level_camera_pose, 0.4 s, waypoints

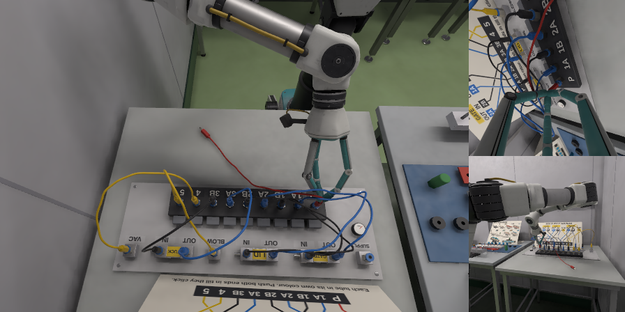R 187 551 163, 6 75 -66, 81 35 47, 0, tips 0 -4 200, 3 4 200, -5 5 201. Base. Camera 654, -1 90 43, 100 1 0
R547638291506575434581535547000t500500500i500500500m500500500 B500500500

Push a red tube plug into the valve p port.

R547639291506576435581535547018t500517493i482488491m522486489
